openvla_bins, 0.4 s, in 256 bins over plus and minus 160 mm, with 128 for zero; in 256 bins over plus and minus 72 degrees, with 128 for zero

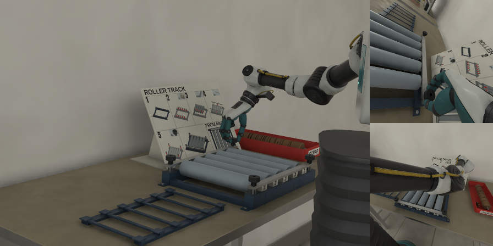R 176 57 2028, -5 98 19, -91 4 -42, 23, tips 15 28 124, 24 64 125, 7 66 125, -10 43 56, -22 42 51. Base. Camera 532, 5 -98 -19

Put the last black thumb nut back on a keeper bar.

128 129 128 127 144 131 21 130 137 122 127 124 125 128 123 125 128 128 128 128 128 128 128 128 128
